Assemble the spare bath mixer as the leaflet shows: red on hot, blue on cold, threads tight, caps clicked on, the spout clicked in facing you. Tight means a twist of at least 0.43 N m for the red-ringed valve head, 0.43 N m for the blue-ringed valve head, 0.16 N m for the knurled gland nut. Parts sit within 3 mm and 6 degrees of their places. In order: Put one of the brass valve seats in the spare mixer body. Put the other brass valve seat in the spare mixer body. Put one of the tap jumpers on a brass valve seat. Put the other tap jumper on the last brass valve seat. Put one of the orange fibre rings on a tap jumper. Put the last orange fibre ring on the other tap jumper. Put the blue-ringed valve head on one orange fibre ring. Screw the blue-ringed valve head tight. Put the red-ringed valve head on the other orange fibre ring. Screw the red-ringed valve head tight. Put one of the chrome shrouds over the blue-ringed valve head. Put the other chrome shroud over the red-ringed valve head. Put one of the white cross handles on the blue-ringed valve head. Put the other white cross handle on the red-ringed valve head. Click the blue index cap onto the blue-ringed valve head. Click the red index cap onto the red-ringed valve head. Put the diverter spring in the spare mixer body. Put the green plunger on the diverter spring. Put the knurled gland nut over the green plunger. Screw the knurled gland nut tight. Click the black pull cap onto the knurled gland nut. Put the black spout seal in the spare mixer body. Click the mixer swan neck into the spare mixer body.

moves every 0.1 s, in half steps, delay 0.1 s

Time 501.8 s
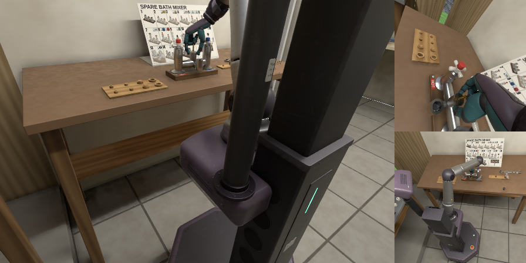C532 R499552498500600500400500510016t514526624i515570625m507545569r491541563l478540557e527476414

Rt497497500i503503500
Rt490500500i509500500
Rt485505500i515495500
Rt484508500i515492500
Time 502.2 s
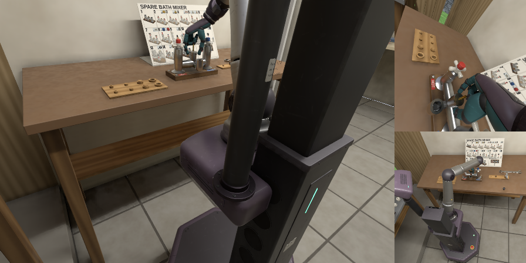C532 R499552498500600500400500510019t508524624i521572625m507545569r491541563l478540557e527476414

Rt491509499i509492499
Rt500510499i501491499
Rt507511499i495490498
Rt509509499i494490498
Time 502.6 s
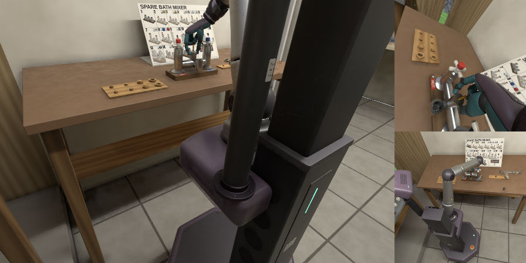C532 R499552498500600500400500510004t498534624i532562625m507545569r491541563l478540557e527476414

Rt509505500i495493498
Ri494493498
Rt510504500i494494498
Rt511505499i493494497
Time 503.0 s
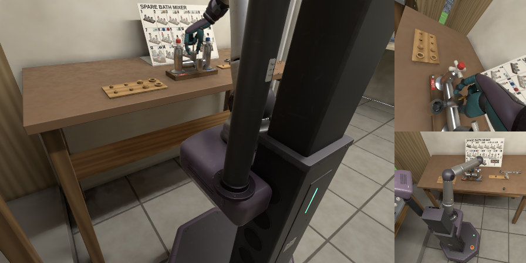C532 R499552498500600500400500510005t500533624i529563625m507545569r491541563l478540557e527476414

R502498500t512505498i493494497
Rt512506498i492493497
Rt512508497i493492497
Rt510509497i494491497
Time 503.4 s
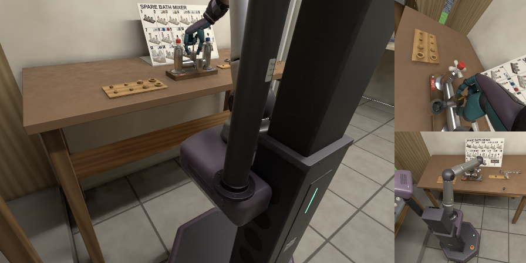C532 R499552498500600500400500510012t508528624i521567625m507545569r491541563l478540557e527476414

Rt508510497i497490498
Rt503498500i498501500
Rt501496500i499504500
Rt499496500i501504500
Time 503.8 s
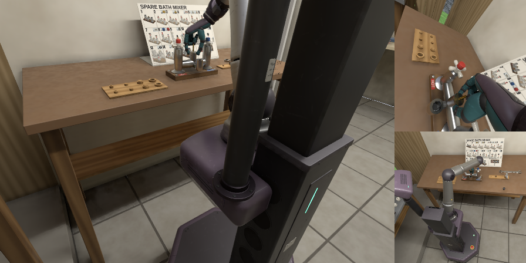C532 R499552498500600500400500510017t515525624i515570625m507545569r491541563l478540557e527476414

Rt493498500i506502500
Rt487502500i513497500
Rt484507500i516493500
Rt488509500i512492500
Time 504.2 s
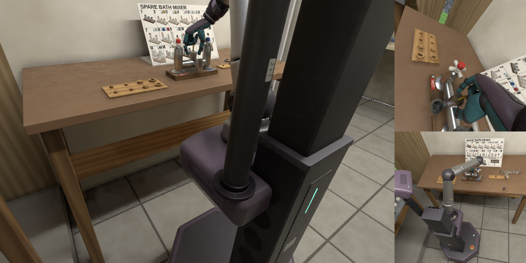C532 R499552498500600500400500510016t502526624i527569625m507545569r491541563l478540557e527476414

Rt496509499i504492499
Rt504511499i496490498
Rt508511499i493489497
Rt509506500i495492498
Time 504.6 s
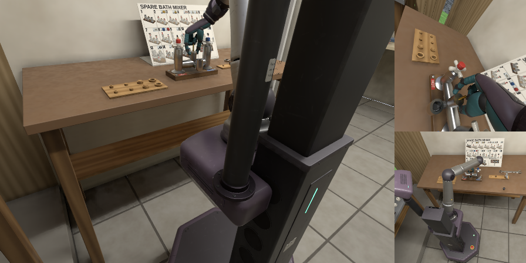C532 R499552498500600500400500510003t499535624i531562625m507545569r491541563l478540557e527476414

Rt509505500i495493498
Rt510505500i494493498
Rt510505499i493494498
Rt511505498i492494497
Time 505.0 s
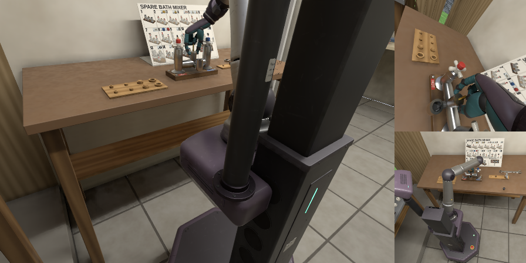C532 R499552498500600500400500510006t501532624i528564625m507545569r491541563l478540557e527476414

Rt512506498i493493497
Rt512507497i493492497
Rt511509497i494491497
hold
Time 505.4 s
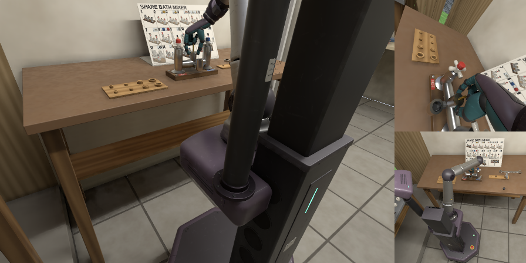C532 R499552498500600500400500510013t510528624i519568625m507545569r491541563l478540557e527476414

Rt504499500i497500500
Rt502496500i499503500
Rt501496500i500504500
Rt496497500i504503500
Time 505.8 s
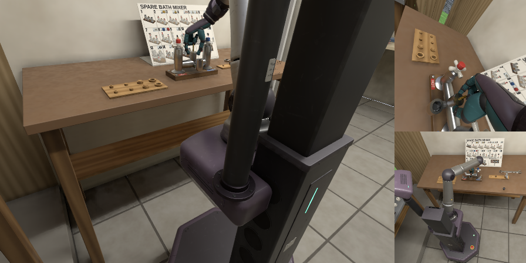C532 R499552498500600500400500510018t515524624i515571625m507545569r491541563l478540557e527476414

Rt489501500i510499500
Rt484505500i515495500
Rt485508500i514492500
Rt493509500i507492500
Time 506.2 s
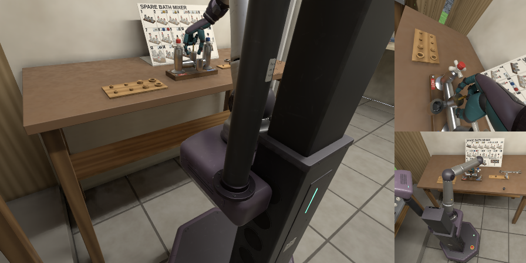C532 R499552498500600500400500510016t502526624i528569625m507545569r491541563l478540557e527476414

Rt501510500i499491499
Rt507511499i494489498
Rt509507500i494491498
hold
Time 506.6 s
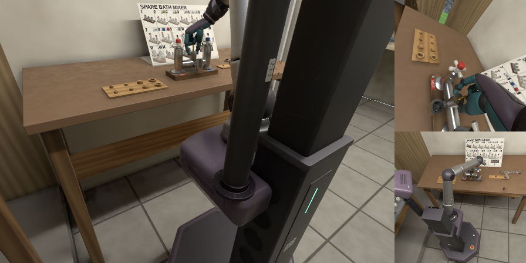C532 R499552498500600500400500510003t499535624i531562625m507545569r491541563l478540557e527476414

Rt509505499i494493497
R501498498t510505499i493493497
Rt512505498i493494497
Rt512506498i492493497
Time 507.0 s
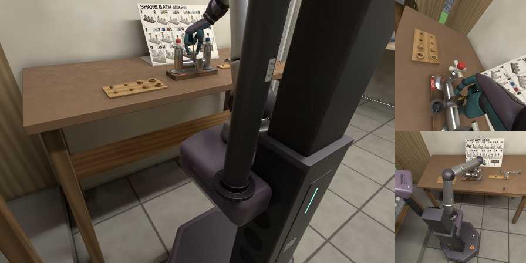C532 R498552498500600500400500510008t502532624i527565625m507545569r491541563l478540557e527476414

Rt513507498i493492497
Rt512508497i494491497
Rt510509497i495490497
Rt505500500i496500500
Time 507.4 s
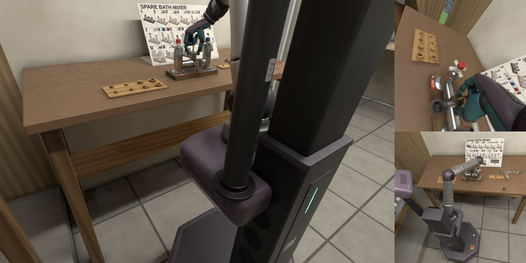C532 R499552498500600500400500510014t512527624i517568625m507545569r491541563l478540557e527476414

Rt503498500i498502500
Rt501496500i499504500
Rt499497500i502503500
Rt492499500i508501500
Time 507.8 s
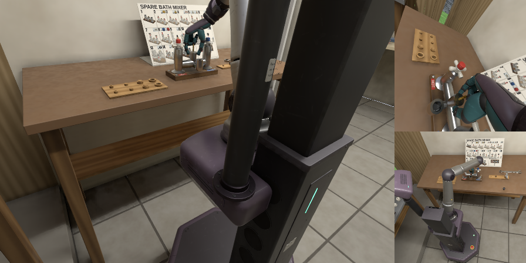C532 R499552498500600500400500510018t514524624i515571625m507545569r491541563l478540557e527476414

Rt486504500i514496500
Rt484508500i516492500
Rt489509500i510491500
Rt498509500i502491499
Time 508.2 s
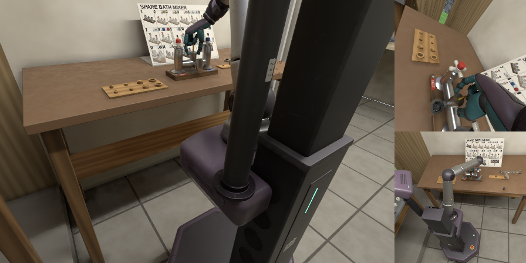C532 R499552498500600500400500510010t497529625i532566625m507545569r491541563l478540557e527476414

Rt506510499i496490498
Rt509511499i494490497
Rt509506500i494493498
Rt509505500i494493498
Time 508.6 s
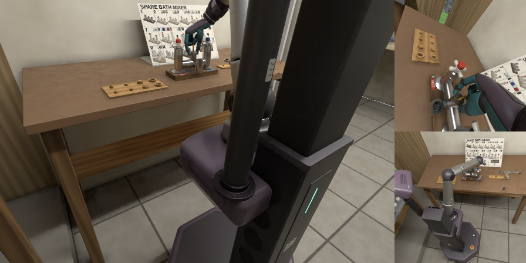C532 R499552498500600500400500510003t499534624i531562625m507545569r491541563l478540557e527476414

Rt510505499i494494498
Rt510505498i493494497
Rt512506498i493494497
Rt512507498i492493497
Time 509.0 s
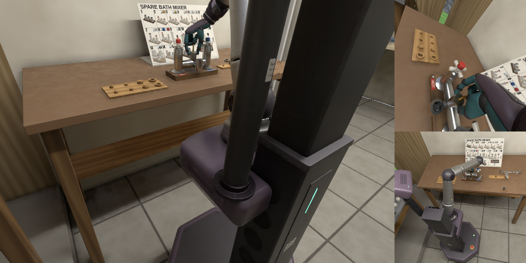C532 R498552498500600500400500510010t504530624i525566625m507545569r491541563l478540557e527476414

Rt512508497i493492497
Rt511509497i494491497
Rt509510497
Rt503499500i497501500
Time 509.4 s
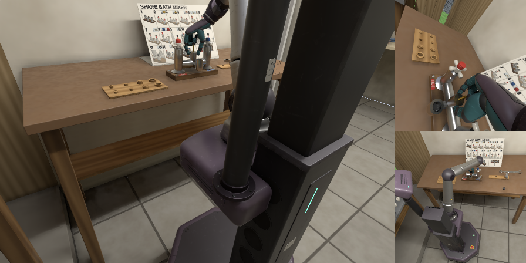C532 R498552498500600500400500510014t513527624i516568625m507545569r491541563l478540557e527476414

Rt501496500i499504500
Rt500496500i500504500
Rt495498500i505502500
Rt488502500i512498500
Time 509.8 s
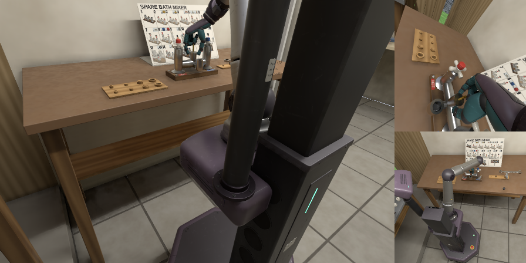C532 R499552498500600500400500510020t514523624i515572625m507545569r491541563l478540557e527476414

Rt484506500i516494500
Rt486508500i513492500
Rt494509499i505491499
Rt503511499i498490498
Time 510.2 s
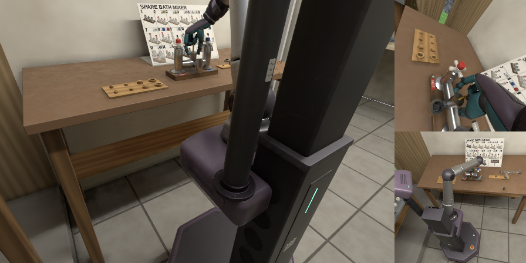C532 R499552498500600500400500510011t497529625i532566625m507545569r491541563l478540557e527476414

Rt508511499i494489498
R502498500t509506500i494492498
Rt509505500
Rt509505500i494494498
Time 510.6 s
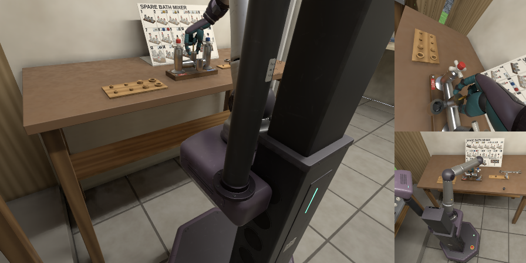C532 R499552498500600500400500510004t499534624i530562625m507545569r491541563l478540557e527476414

Rt510505499i494494498
Rt511505498i493494497
Rt512506498i492493497
Rt512507498i492493497
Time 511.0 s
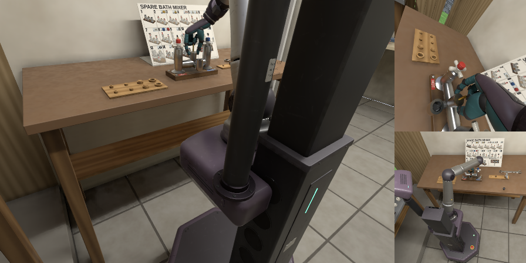C532 R499552498500600500400500510010t504530624i525566625m507545569r491541563l478540557e527476414

Rt511509497i493491497
Rt510510497
Rt505500500i497500500
Rt503497500i499503500
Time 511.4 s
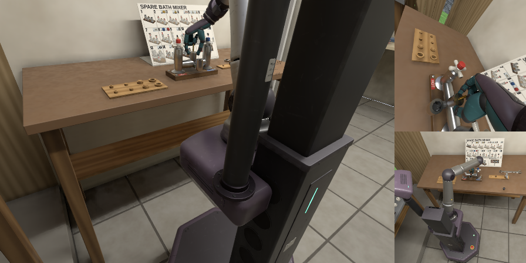C532 R499552498500600500400500510014t513527624i516568625m507545569r491541563l478540557e527476414

Rt501496500i499504500
Rt498497500i503502500
Rt490500500i509500500
Rt485504500i515495500
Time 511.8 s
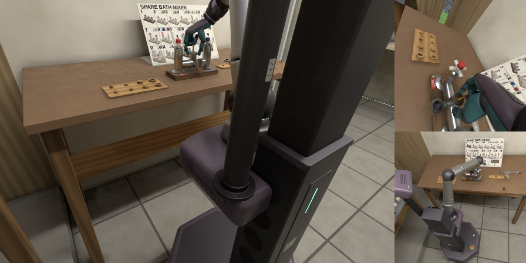C532 R499552498500600500400500510020t513523624i517572625m507545569r491541563l478540557e527476414

Rt484508500i515492500
Rt491509499i508492499
Rt500510499i500491499
Rt507511499i495490498
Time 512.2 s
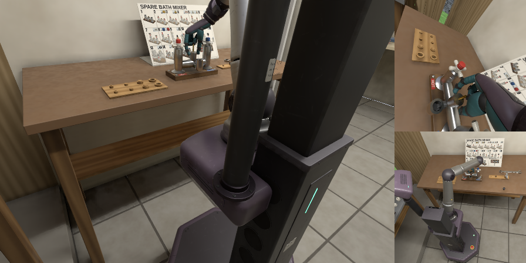C532 R499552498500600500400500510008t497531624i532564625m507545569r491541563l478540557e527476414

Rt508510499i494490498
Rt509505500i495492498
Ri495493498
Rt510504499i494494497
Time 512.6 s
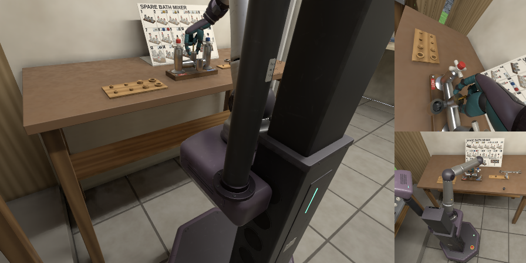C532 R499552498500600500400500510004t500534624i530563625m507545569r491541563l478540557e527476414

Rt511504499i493494497
Rt512505498i492494497
Rt512506498i492493498
Rt512508498i493492498
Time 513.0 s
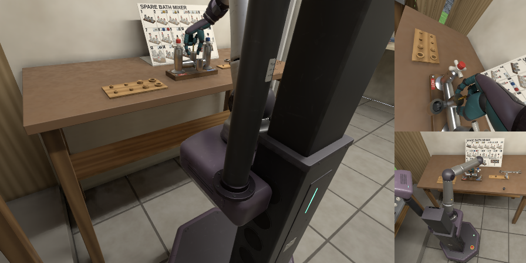C532 R499552498500600500400500510011t506529624i523567625m507545569r491541563l478540557e527476414

Ri494491497
Rt508510497
Rt503498499i497501499
Rt502496499i499504500
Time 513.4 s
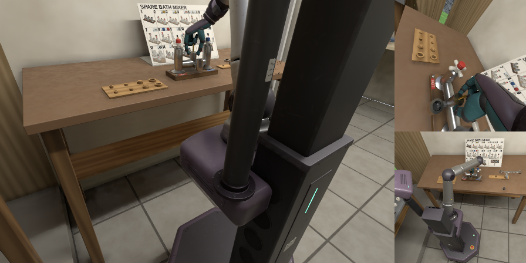C532 R499552498500600500400500510014t513527624i515569625m507545569r491541563l478540557e527476414

Rt500496500i501504500
Rt494498500i507502500
Rt487502500i513497500
Rt484507500i516493500
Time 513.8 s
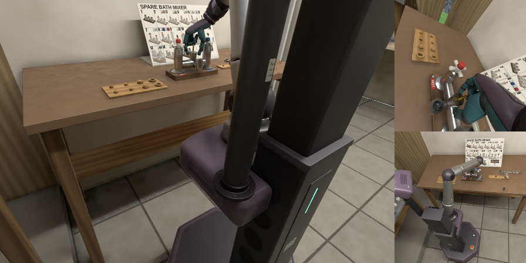C532 R499552498500600500400500510020t511523624i519572625m507545569r491541563l478540557e527476414

Rt488509500i512491500
Rt496510500i504491500
Rt504511500i496490499
Rt508511499i493490497
